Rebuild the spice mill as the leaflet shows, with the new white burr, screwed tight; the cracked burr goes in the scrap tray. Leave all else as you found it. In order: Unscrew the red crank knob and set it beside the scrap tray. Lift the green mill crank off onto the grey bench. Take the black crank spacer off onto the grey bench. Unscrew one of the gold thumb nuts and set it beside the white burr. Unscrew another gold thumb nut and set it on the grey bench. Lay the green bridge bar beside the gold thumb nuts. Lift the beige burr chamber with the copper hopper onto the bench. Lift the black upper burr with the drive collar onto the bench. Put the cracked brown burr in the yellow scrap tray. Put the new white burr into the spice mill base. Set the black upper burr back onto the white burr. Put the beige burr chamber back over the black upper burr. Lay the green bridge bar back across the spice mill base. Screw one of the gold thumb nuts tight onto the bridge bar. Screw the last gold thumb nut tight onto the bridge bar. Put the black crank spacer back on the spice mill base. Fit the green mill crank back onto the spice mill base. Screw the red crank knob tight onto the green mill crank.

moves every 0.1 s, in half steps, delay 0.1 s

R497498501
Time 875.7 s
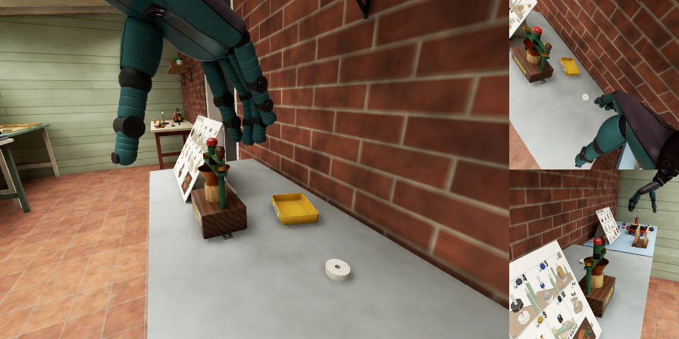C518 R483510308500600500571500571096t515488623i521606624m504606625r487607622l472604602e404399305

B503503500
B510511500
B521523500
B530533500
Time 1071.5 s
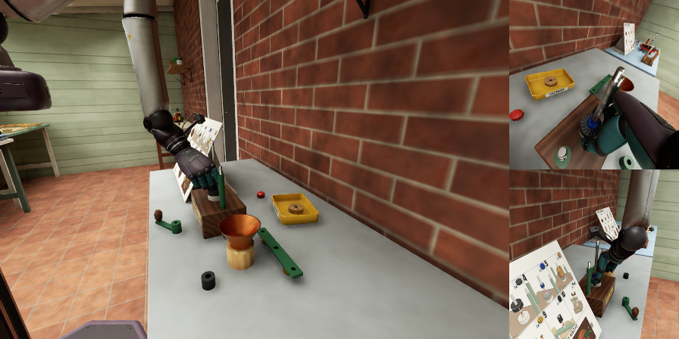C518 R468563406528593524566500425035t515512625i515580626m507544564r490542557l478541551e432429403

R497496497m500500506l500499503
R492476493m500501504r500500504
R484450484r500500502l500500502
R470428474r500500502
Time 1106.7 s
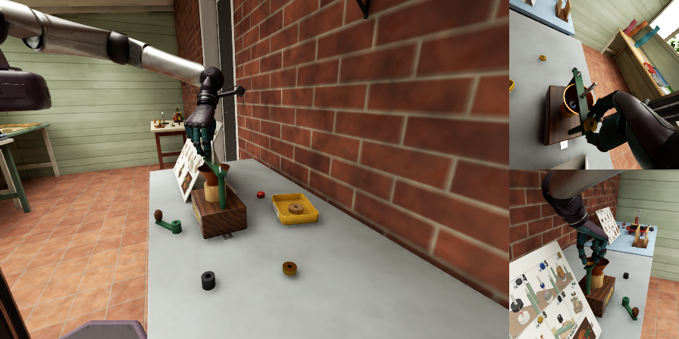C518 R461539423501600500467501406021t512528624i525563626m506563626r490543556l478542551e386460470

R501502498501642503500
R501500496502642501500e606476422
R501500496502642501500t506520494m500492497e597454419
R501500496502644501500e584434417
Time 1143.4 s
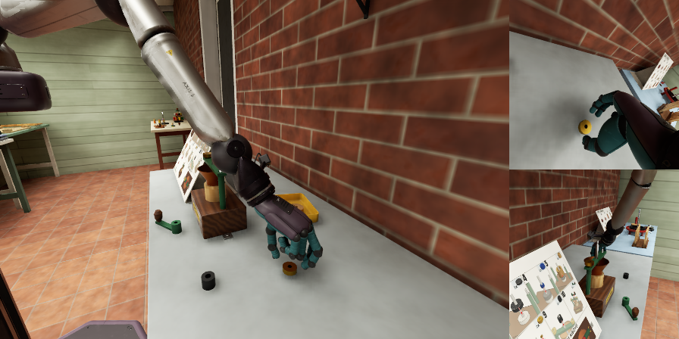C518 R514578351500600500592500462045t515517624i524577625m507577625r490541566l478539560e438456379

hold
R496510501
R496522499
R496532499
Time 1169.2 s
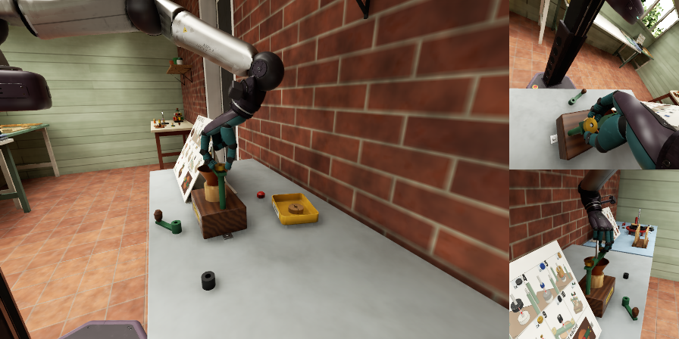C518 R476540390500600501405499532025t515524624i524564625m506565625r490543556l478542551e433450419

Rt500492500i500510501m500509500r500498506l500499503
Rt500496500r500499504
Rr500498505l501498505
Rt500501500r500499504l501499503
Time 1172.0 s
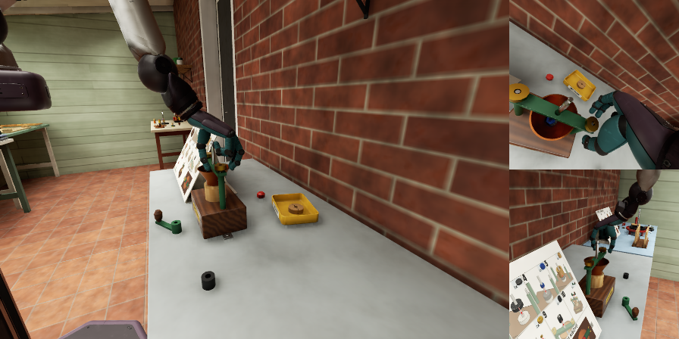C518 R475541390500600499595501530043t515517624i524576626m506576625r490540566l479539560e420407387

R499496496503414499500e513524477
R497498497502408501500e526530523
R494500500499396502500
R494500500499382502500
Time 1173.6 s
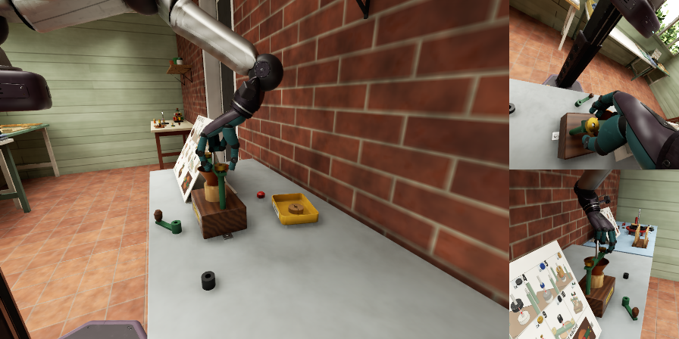C518 R476541389500600501400500501043t515517624i524576626m506576625r490540566l479539560e433442415

R499496504498358499500e410550667
R499496502498358499500e398542653
R500496500498358499500e395518629
R500496500501358498500e395508610
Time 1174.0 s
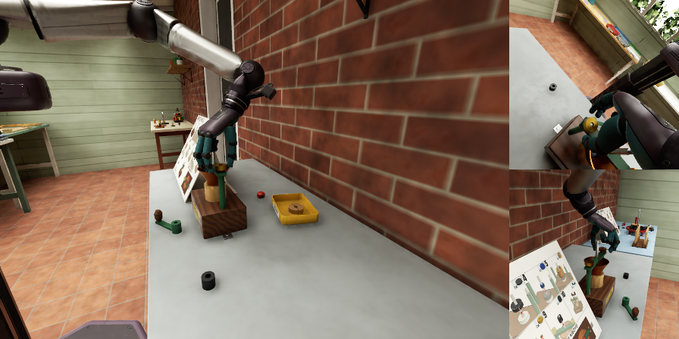C518 R476541390500600501430500428043t515517624i524576626m506576625r490540566l479539560e420450443

R498496499501358498500
R499496497499358497500
R499498497499358497500
R497500495499358497500
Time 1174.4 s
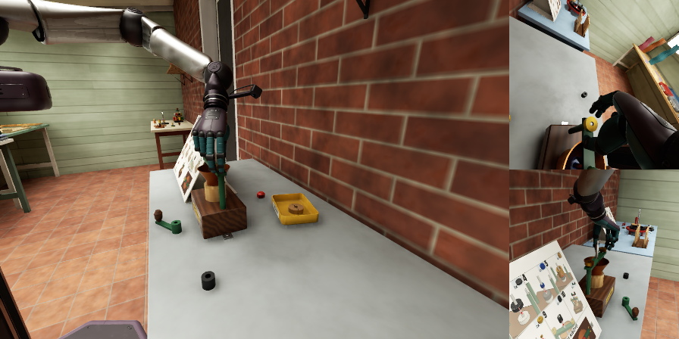C518 R476540390499600502504502400043t515517624i524576626m506576625r490540566l479539560e405447457

R495500496499366497500
R495498496499378497500
R497494501499390496500t500505500i500494500m500496500
R503490505500418494500t500512500i500487500m500488500
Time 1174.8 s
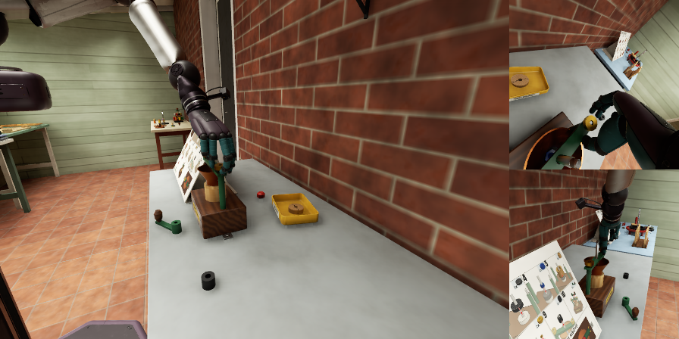C518 R475541390497600500573502432043t515517624i524576626m506576625r490540566l479539560e410421441

R505490506502450492500t500512500i500487500
R503492505502476494500t500511500i499488500m500488500
Rt500504500i499499499m500495500
Rt501504499i499495498m500499499
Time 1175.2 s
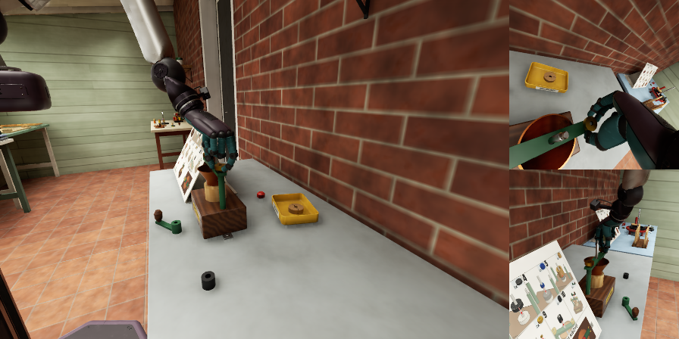C518 R476541390500600499593500463024t515527625i525566627m506564626r490540566l479539560e417410417

Rt502512496i499492497m500496497r500500498l500500498
Rt502519494i498487497m500492496r500500497l501500497
Rt502520493i498487496m500491496
R498498499502516501500t502520493i498487496m500490496r500500497l501501497
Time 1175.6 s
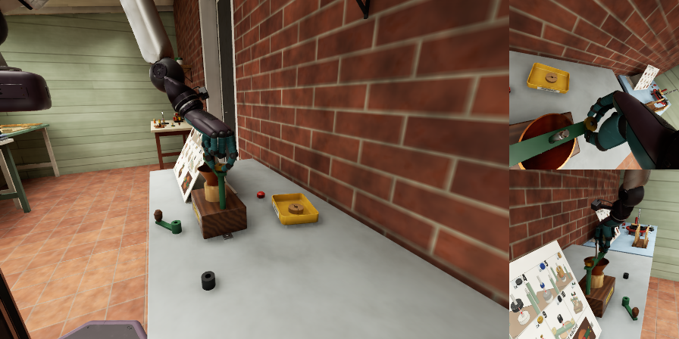C518 R476541390500600499593500464022t515528624i524565626m506564625r490540565l479539558e417409416

R496500499501546503500t502520494r500500497
R495500496499576502500l500500498
R496500499500600500500t503520494m500492497r500500497l500500498
R497496501498610499500
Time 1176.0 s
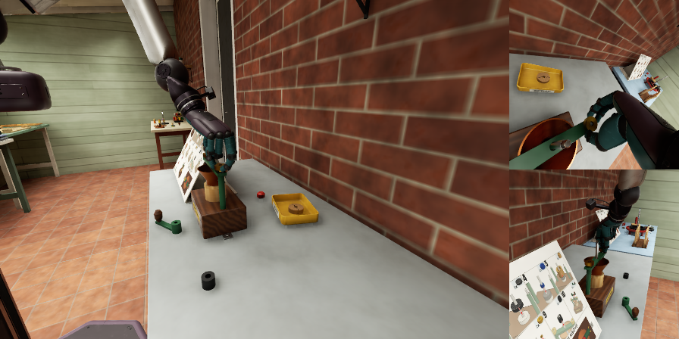C518 R476541390499600500584501446021t515528624i525564626m506563625r490540561l479540555e414414429

R499496502499620497500r500501497l500501498e423710665
R501496503498628499500
R499496502498636499500
R500498500497638501500r500501498l500501498
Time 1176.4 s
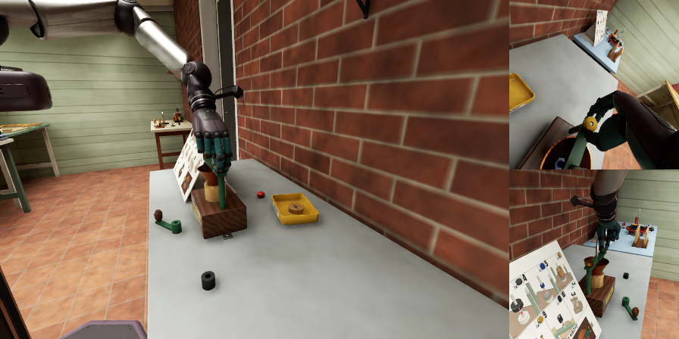C518 R476541390500600502533502405020t514528624i525564626m506563625r490541558l479540553e402444459

R499498497497640501500
R499498497499640502500
R499498497499640502500
R499498496501640503500t505520494m500491496r500502499
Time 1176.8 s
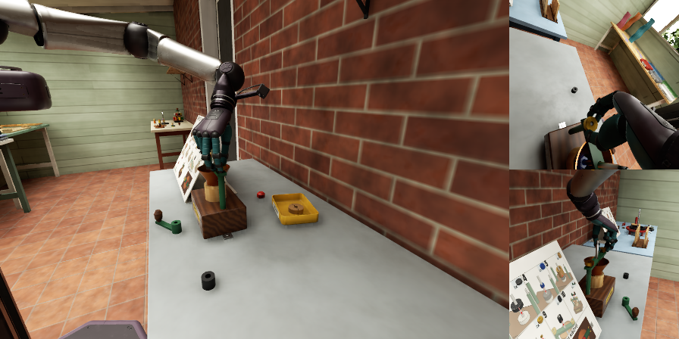C518 R476541390501600500455501411020t514529624i525564626m506563625r490542556l478541551e410459453

R499498496501640503500
R499498496502640501500
R497498495502640501500
R497496495502640501500
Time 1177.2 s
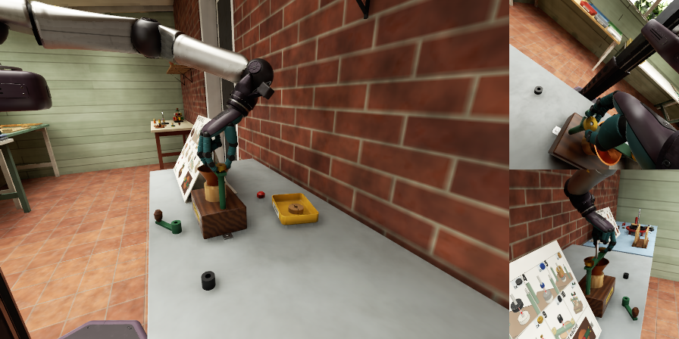C518 R476541390501600500405500470020t514528624i525564626m506563625r490543556l478541551e425460436

R497496495502640501500e541458410
R497496497502640501500
R497496497503640499500
R495498496503642499500
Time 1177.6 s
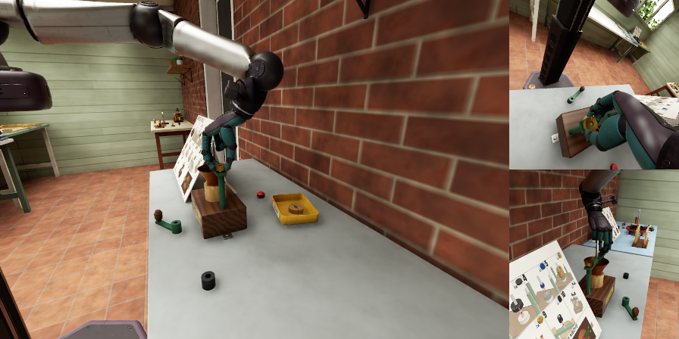C518 R476541390500600499412501547020t514528624i525564626m506563625r490543556l478541551e432455422

R495498496503642499500
R495498496502642501500
R494498498502640501500
R494498498502640501500
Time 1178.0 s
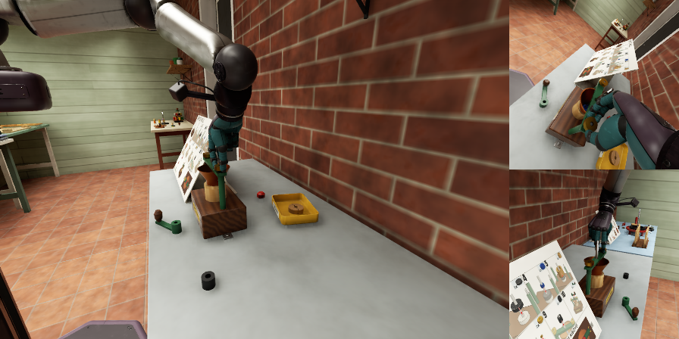C518 R476541390500600500473501596020t514528624i525564626m506563625r490543556l478541551e432446418

R494498498501640498500
R494498498500642500500
R496498501500642500500
R496498501500642500500t506521493i497488496m500492497e445448569
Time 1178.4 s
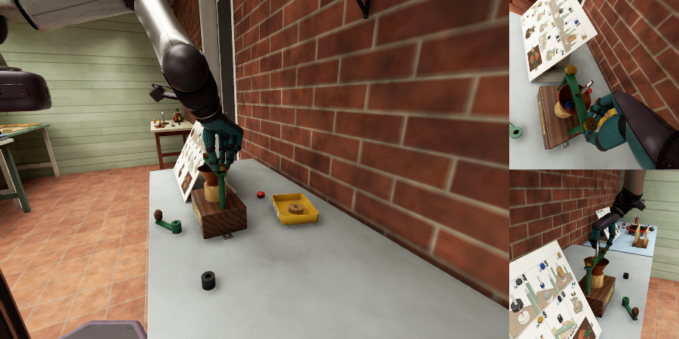C518 R476541390500600500550500587020t514528624i525564626m506563624r490543556l478541551e428436423

R496498501500640500500
R494498500500640500500
R494498500500640500500e432458569
R494498500500640500500
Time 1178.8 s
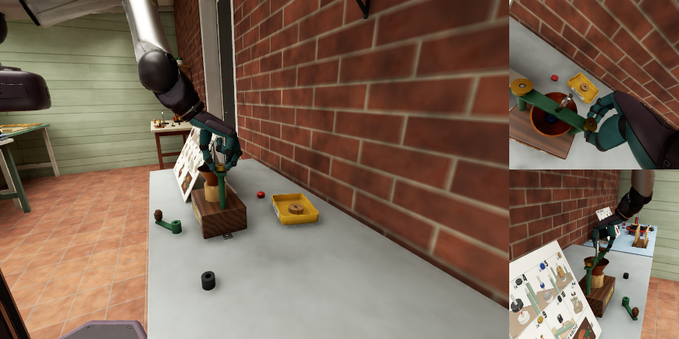C518 R476541390500600500597500524020t515527624i525563625m505562624r490543556l478541551e419428434

R496498501498640499500
R496498501498642499500
R498496499498642499500
R497498501500642500500
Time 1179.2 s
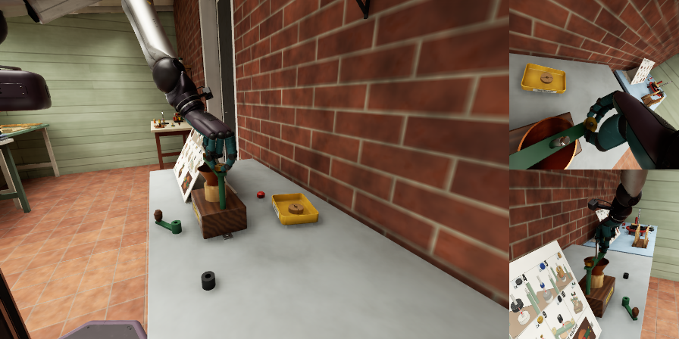C518 R476541390500600500585500447020t516528624i525563625m505562624r490543556l478541551e411420439

R497498501499640502500e528510471
R497498501501640503500
R498498499501640503500
R498498499501640503500
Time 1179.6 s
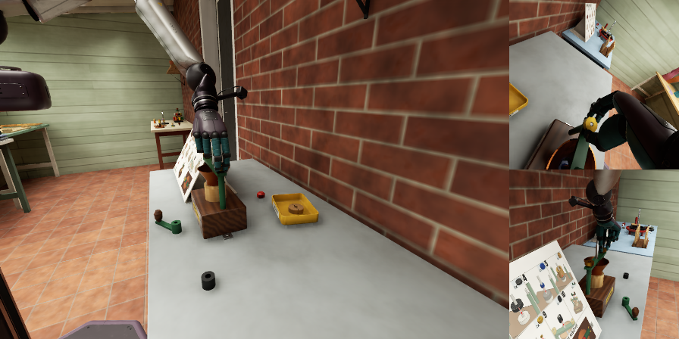C518 R476541390501600500521500402020t515528624i525563625m505562624r490543556l478541551e414421435

R498498499501640503500
R499498497502640501500
R499498497502640501500e565562420
R499498497502640501500
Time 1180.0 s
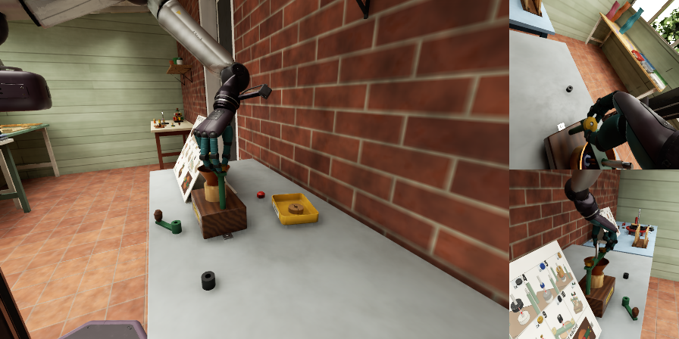C518 R476541390501600500444500417020t515528624i525563625m505562625r490543556l478541551e423431429

R499498497503620503500
R499498497503578503500
hold
hold
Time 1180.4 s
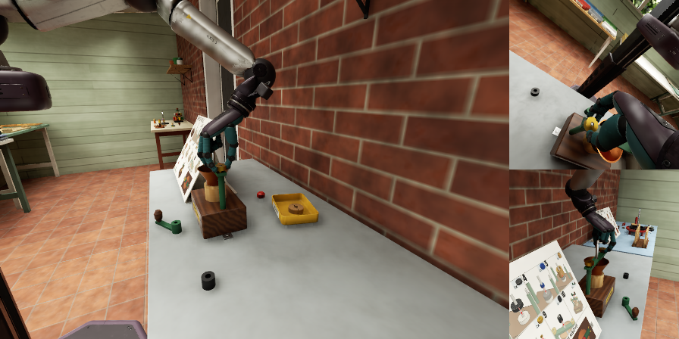C518 R476541390500600500404500471020t511529624i525563625m506564625r490543556l478541551e431438416

hold
Rt511520494
hold
Rt512521494
Rt507512497i498493498m500495498
R497496497t500501500i500499500m500499500
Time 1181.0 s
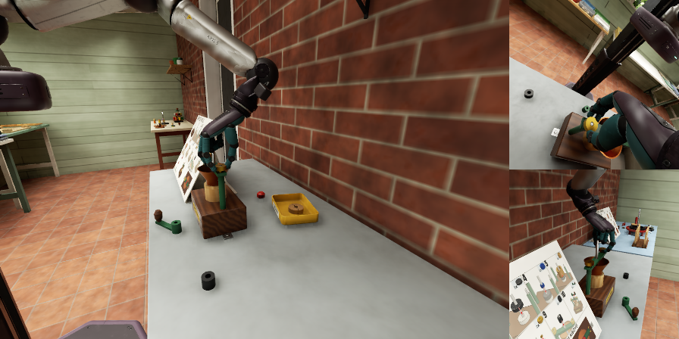C518 R476541390500600500403500476020t511529624i525563625m506563625r490543556l478541551e432439415

Rt500498500i500502500m500502500
Rt500496500i500504500m500504500
R498496499t502492500i500511500m500510500r500499502l500499501
Rt504489500i499511500m500512500r500498504l500499503
Rt504493500m500508500r500496505l501498506
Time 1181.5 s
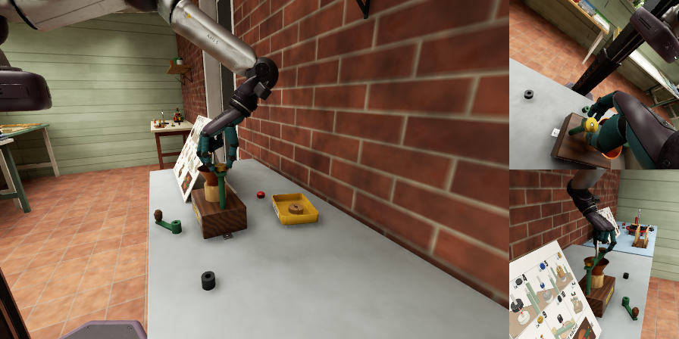C518 R476541390500600500403500476029t510524624i525568626m506568625r490543556l478541551e432438415

Rt503497500r500498506
Rt501501500r500500504
Rt501501500r500501503l500500502
R496488499r500500502l500500502
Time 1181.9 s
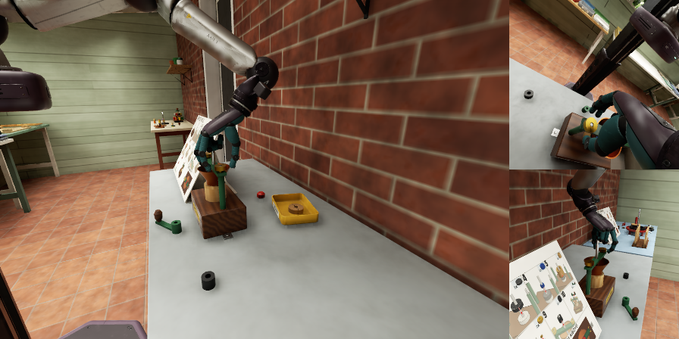C518 R476540390500600500403500476044t514517624i524576626m506576625r490540563l479539557e432438415

R496466499r500500502
R497452489500496500500r500500502l500500502
R497458468500486500500
R494486444500474500500
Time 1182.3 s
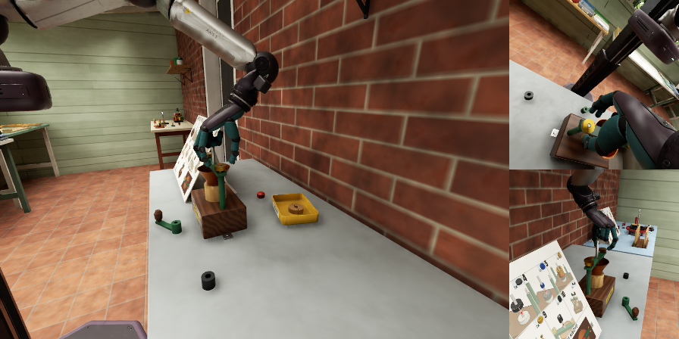C518 R476536390500600500403500476044t515518624i524576626m506576625r490540565l479539559e431435415

R495528423500464500500
R494560410500458500500
R494580404500454500500
R494586400498452499500
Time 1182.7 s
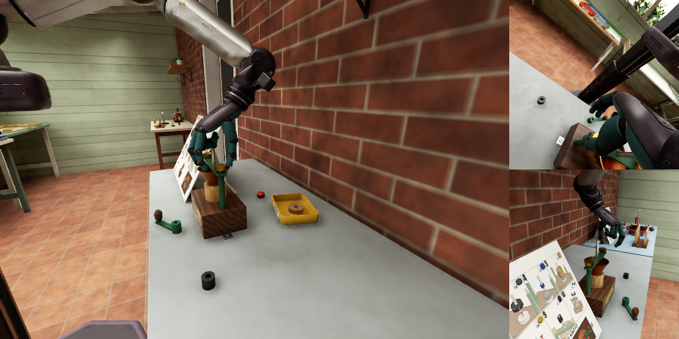C518 R476538379500600501409500459044t515518624i524576626m506576625r490541566l478539560e431435414

R494586400498452499500
R494586400499452497500
R493586401501454498500
R492588403501454498500
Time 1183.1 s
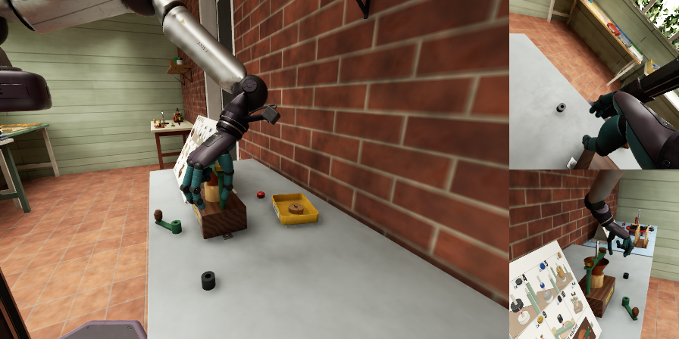C518 R475553362499600500423500436044t515518624i524576626m506576625r490541566l478539560e434443410

R495588408498456499500
R495586423498462499500
R495580448499474497500
R496564474
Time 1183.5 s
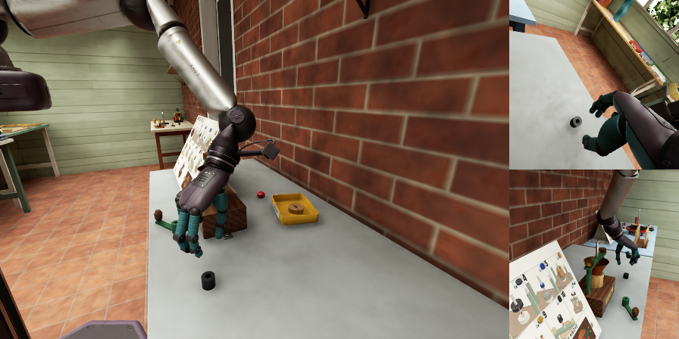C518 R474568347499600500442500419044t515518624i524576626m506576625r490541566l478539560e437453405

R497538491
hold
hold
R498500499500500500500
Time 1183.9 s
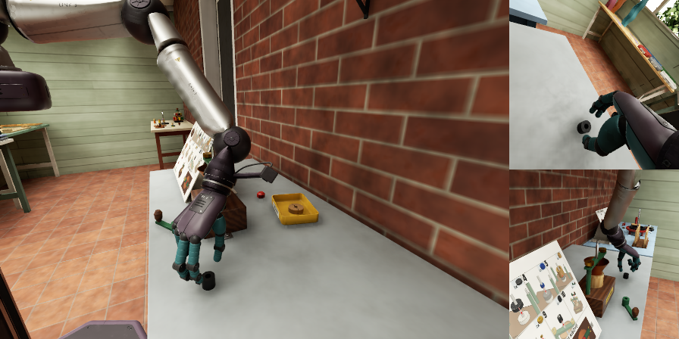C518 R474576344500600500446500416044t515518624i524576626m506576625r490541566l478539560e438459403

hold
hold
R498512499
R498526499
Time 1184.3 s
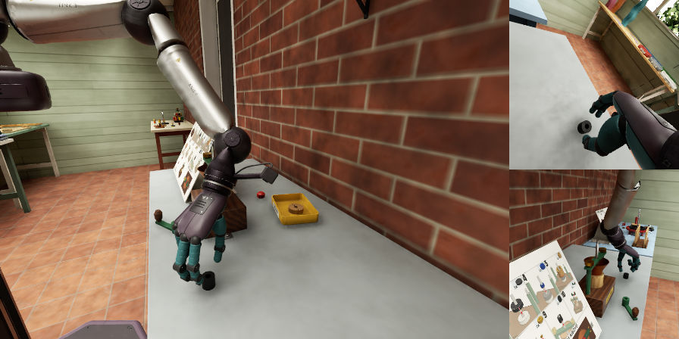C518 R474576344500600500446500416044t515518624i524576626m506576625r490541566l478539560e438459403

R498536499
R497534501t500505500i500493500m500495500
R496526501t500511500i500487500m500488500
R498514499t500511500i500487500
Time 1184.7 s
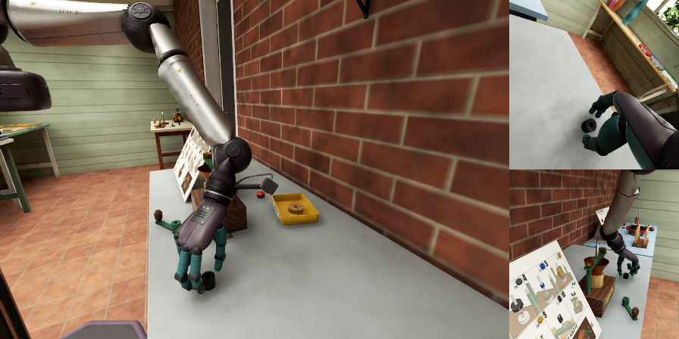C518 R474582344500600500446500416038t515520624i524573626m506573625r490541566l478539560e438464402

Rt500510500i500488499m500488500
Rt500509500m500495500
Rt500498500i499499500m501500500
Rt501503499i499499500m500499499l500500499
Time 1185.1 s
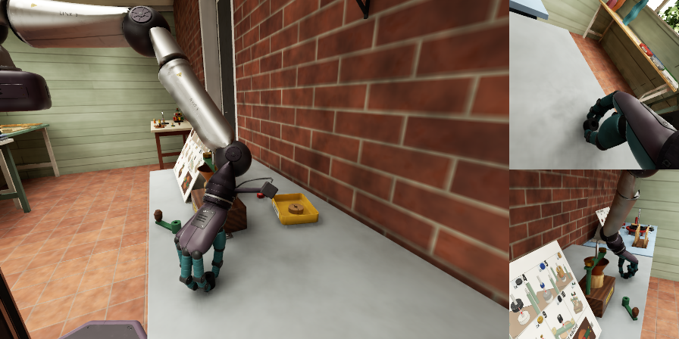C518 R474583343500600500446500416019t515528625i525561626m506563626r490541566l478539560e438466401

Rt501508497i499496499m500497498r500500497l501500497
Rt501511497i499495498m499495498
R497492501i499495498
R497478501t501511497i499493498m500494498r500500497l501500498
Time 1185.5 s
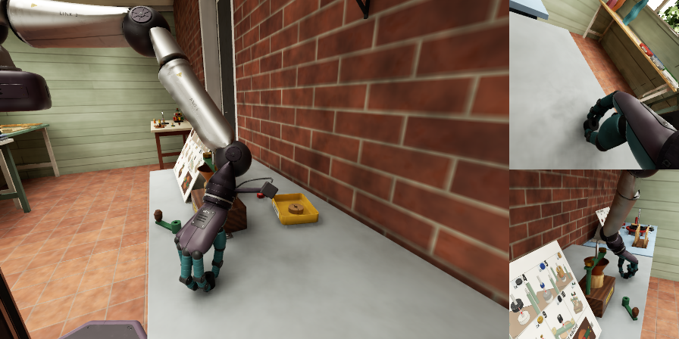C518 R474583343500600500446500416018t515529624i524561625m506563625r491540563l479539557e438466401

R498464499l500500498
R498454499r499500497l500500498e501458504
R498460499r499500497l500500498e499464502
R497472501e501474498
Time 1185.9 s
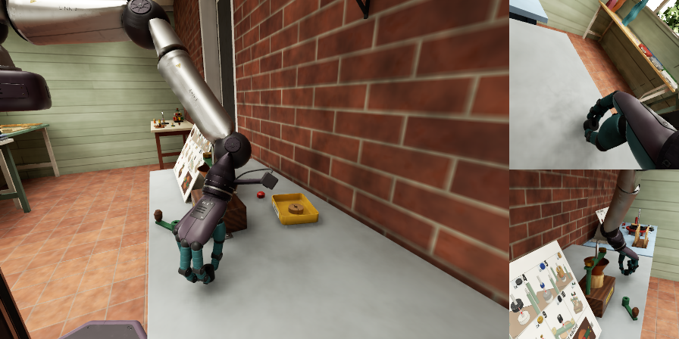C518 R474578343500600500446500416018t515529624i524561625m506563625r490540560l479539555e438462402

Rr500501497l500501498e499490502
hold
hold
Rr500501499l500501499
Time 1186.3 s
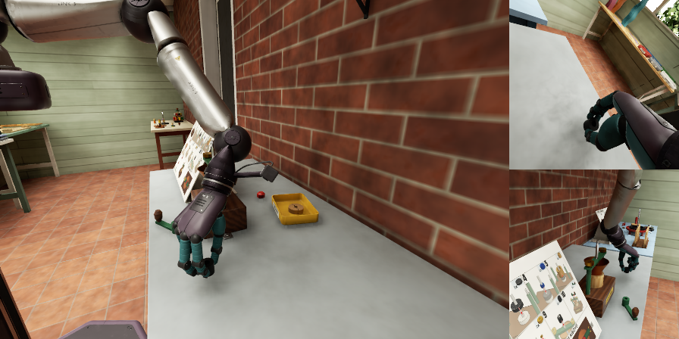C518 R474576344500600500446500416018t515529624i524561625m506563625r490541557l478540552e438458402

R497494501500498500500
R497470516500492500500
R496440534500482500500r500501499l500501499
R493406555500474500500
R490388566500468500500
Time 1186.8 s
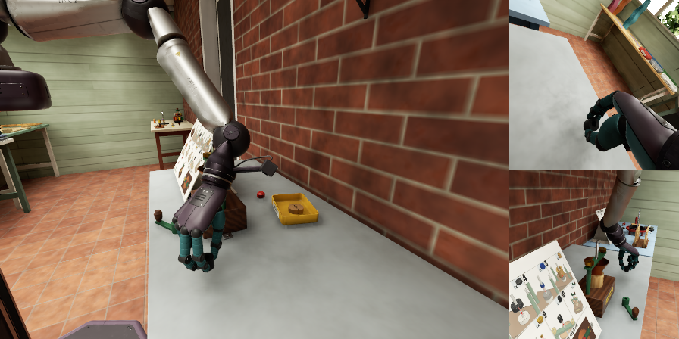C518 R474572346500600500450500414018t515529624i524561625m507563625r490542557l478541551e437454405

R488382578500464500500
R488384586500462500500e443384574
R487392596500462500500e436394572
R487398603500462500500e429402568
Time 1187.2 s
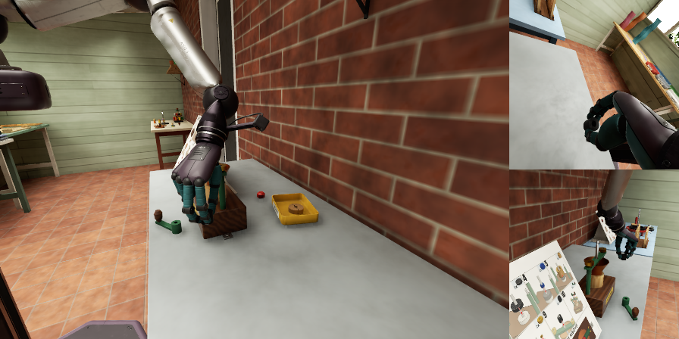C518 R473553358500600501468501405018t515529624i524561625m506563625r490542556l478542551e430435418

R486408611500464500500e425414567
R486414617500464500500e422422563
R487420622499464502500e419430557
R487424624499462502500e417434550
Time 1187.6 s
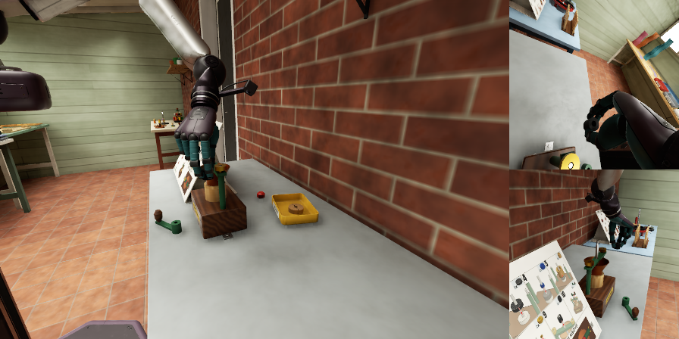C518 R471537376500600501489501401018t515529624i524561625m507563625r490542556l478542551e418420429

R487424624500464500500e416438541
R487428622500464500500e420444534
R489452601500470500500
R491478577500478500500
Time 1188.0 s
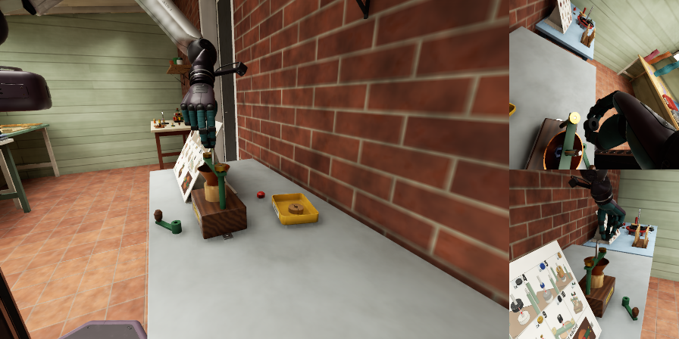C518 R469524397500600500510500401018t515529624i524561625m506563625r490542556l478542551e404409437

R495498542500486500500
hold
hold
hold
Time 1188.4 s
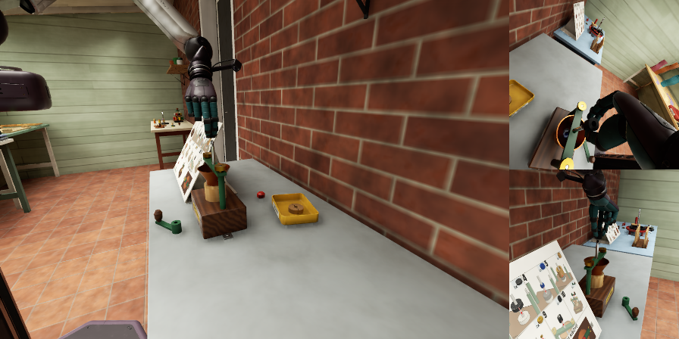C518 R469522407500600500521500402018t515529624i524561625m506563625r490542556l478542551e399407440

R498498499
hold
R500502500
R501512498
R503522497
R501530496
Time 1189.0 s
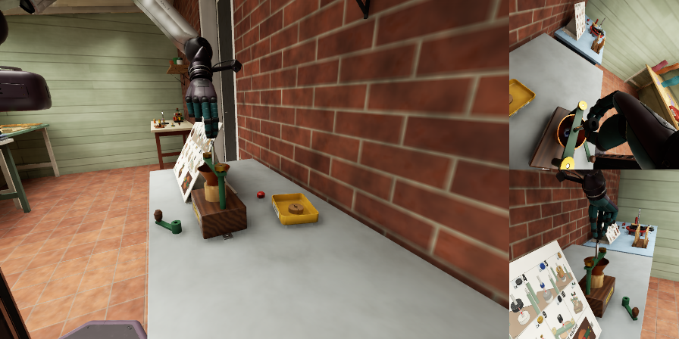C518 R469523407500600500521500402018t515529624i524561625m506563625r490542556l478542551e399407440

R499538497
R499544497
R497552497
R499560497
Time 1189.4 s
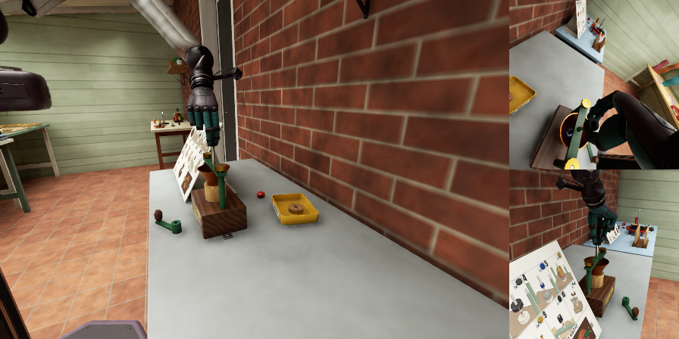C518 R469529407500600500521500402018t515529624i524561625m507563625r490542556l478542551e401411442

R499558497
R499550497
R499532497
R499518497
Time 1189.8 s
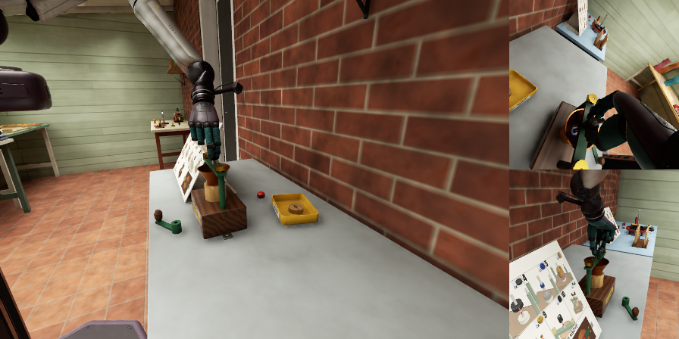C518 R469538407500600500521500402018t515529624i524561625m506563625r490542556l478542551e405418444

hold
hold
hold
hold
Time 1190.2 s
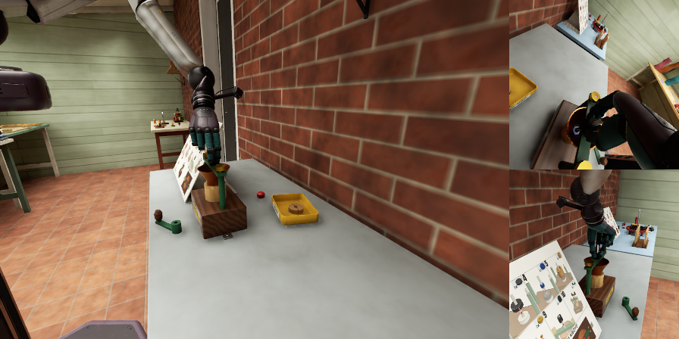C518 R469540407500600500521500402018t515529624i524561625m506563625r490542556l478542551e406420445

Rt502511498i499495499m499494498
hold
hold
hold
hold
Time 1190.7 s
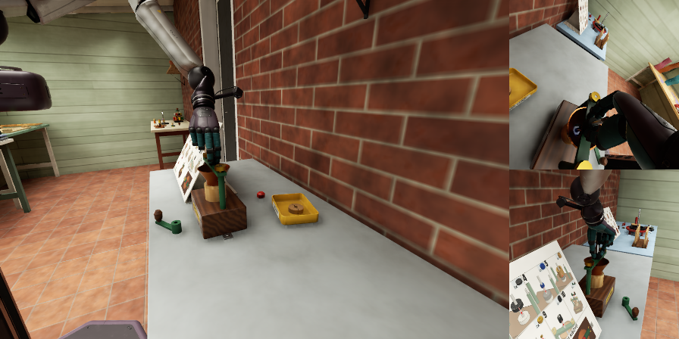C518 R469540407500600500521500402018t515529625i524561626m506563625r490542556l478542551e406420445

Rt501506499i499497499m500497499
R499498497t500499500i500499500m500499500
Rt500498500i500502500m500502500
Rt500496500i500504500m500504500
Rt500491500i500514500m500511500r500499502l500499501
Rt500489500i500515500m500512500r500497503l501498505
Rt500493500i500511500r500498506l500499503
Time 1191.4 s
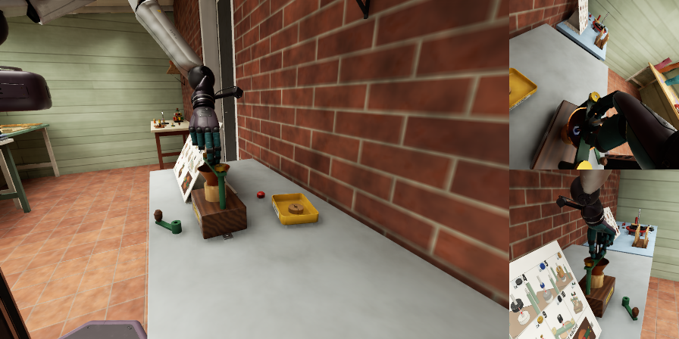C518 R469540407500600500521500402033t515522625i524570626m506570625r490542557l478541551e406420445

Rr500499504l501499505
Rr500500503l501499504
R501496498r500500502
R501476498m501500500r500500502l500499502
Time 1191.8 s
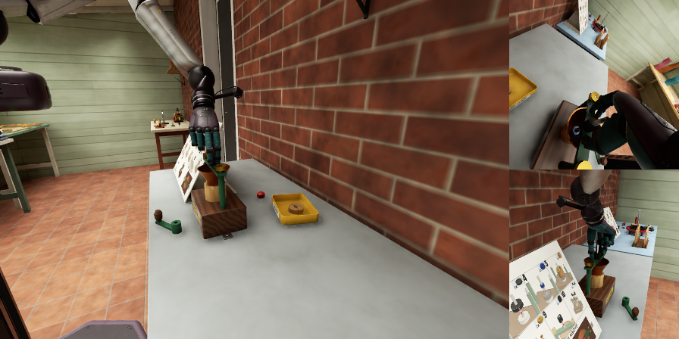C518 R469540407500600500521500402045t515517625i524577626m506576625r490540562l479539557e406420445

R497454497i499499500r500500502l500500502
R483446488500490500500r500500502
R465458477500478500500r500500502
R442498463500464500500
